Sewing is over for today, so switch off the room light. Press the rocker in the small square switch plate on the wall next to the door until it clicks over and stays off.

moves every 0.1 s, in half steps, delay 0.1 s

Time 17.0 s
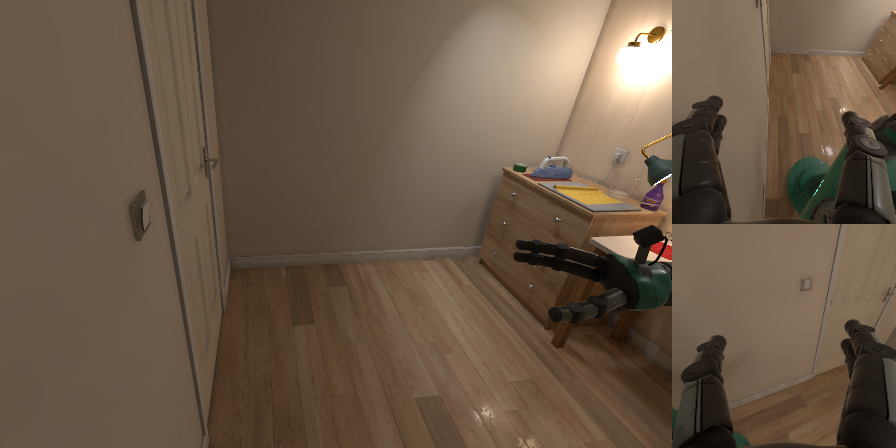C527 R579569351402513518518497598126t500425646i512574647m488574647e644545277 L466570228491550586599498512126t500575645i512426647m488426647e531535145

hold
R491502505
R478504513498502498500
R460506524496504497500
R442506536497506495500
R424508547495508495500
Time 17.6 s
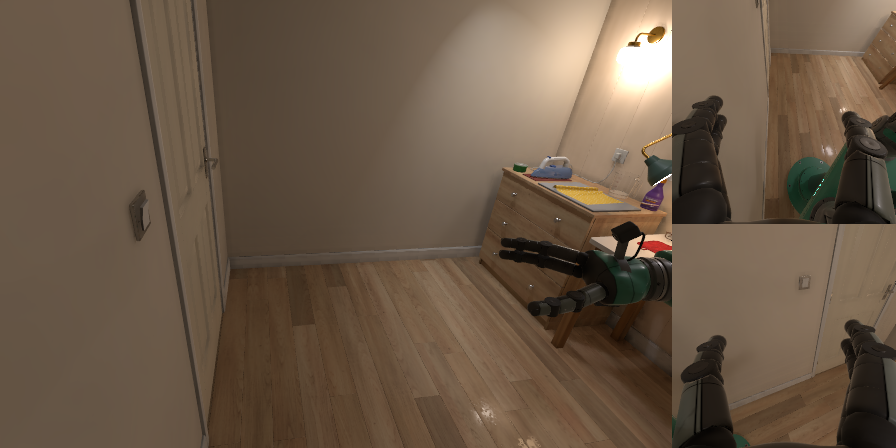C527 R573570355403515519519499598126t500425646i512574647m488574647e643544279 L466570228491550586599498512126t500575645i512426647m488426647e531535145

R413510554495512495500
R407510555495512493500
R405510554495512493500
R405512556493512493500e448480549
R405512556493514493500e444480552
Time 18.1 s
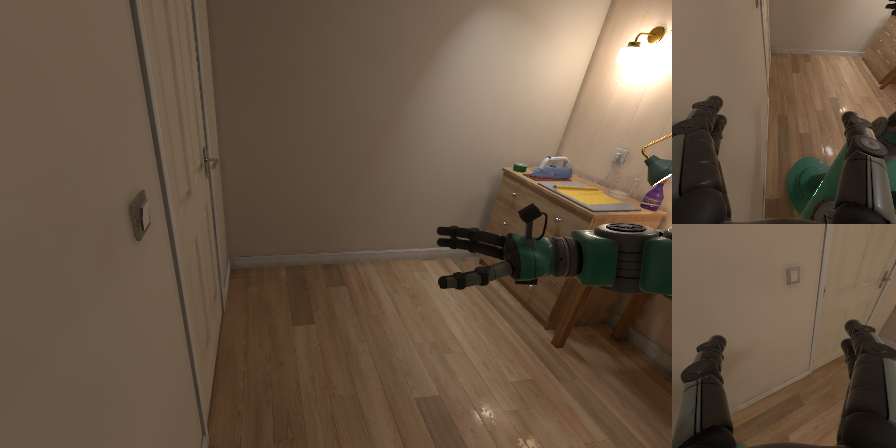C527 R549573370406522525527503596126t500425645i512574647m488574647e633541292 L466570228491550586599498512126t500575645i512426647m488426647e531535145

R405512556495514495500e446484553
R405510556495514495500e443488556
R405512556495512493500e438488560
R403512554495512493500
R403512556495514495500
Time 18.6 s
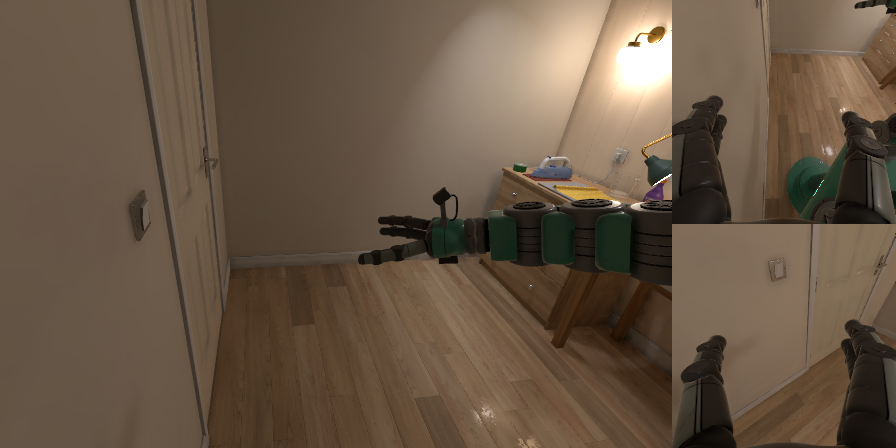C527 R523576386410530532535507593126t500425645i512574647m488574647e617535309 L466570228491550586599498512126t500575645i512426647m488426647e531535145

R405508556495514495500
R405510556495514493500
R405512556495514495500
R403512556495514495500
R405508556497514495500
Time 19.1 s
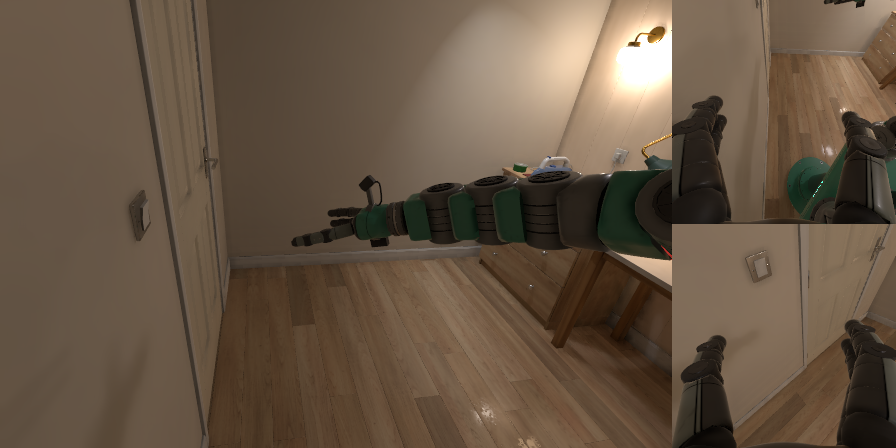C527 R497580401415537538545510589126t500425645i512574647m488574647e594532326 L466570228491550586599498512126t500575645i512426647m488426647e531535145

R403510554497512495500
R403508554497512495500
R403510554495514495500
R403508556497514495500
R401508554497512495500
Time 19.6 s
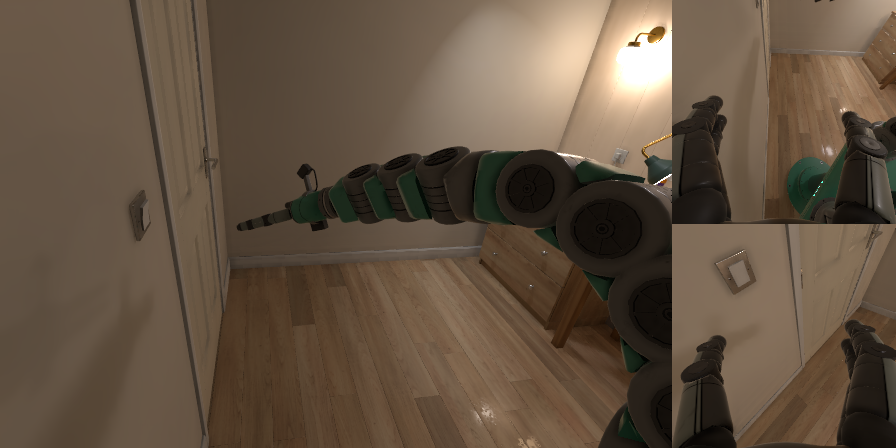C527 R470582416422545543554512583126t500425645i512574647m488574647e562531336 L466570228491550586599498512126t500575645i512426647m488426647e531535145

R401506552496512497500
R401510552496512497500
R400508550496512497500
R404508546496510497500
R413506538496508499500
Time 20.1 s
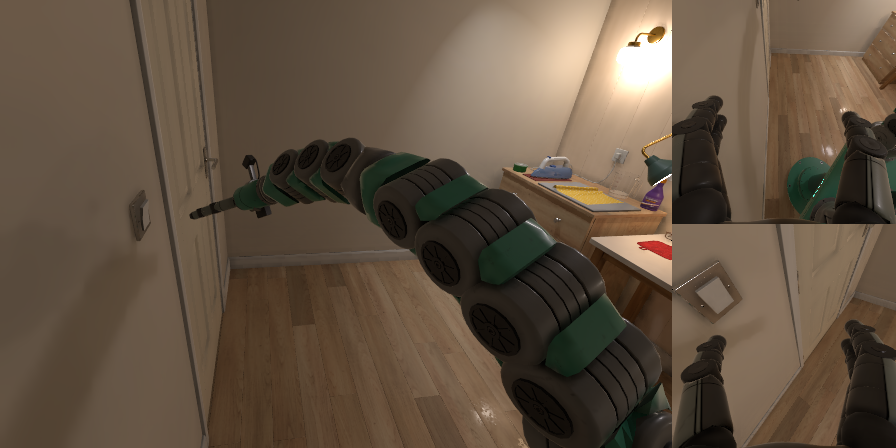C527 R443586430430553548563513577126t500425645i512574647m488574647e530539344 L466570228491550586599498512126t500575645i512426647m488426647e531536145

R428504532498506500500
R440504525500504502500
R455500516500502502500
R472500514500502502500
R487500508
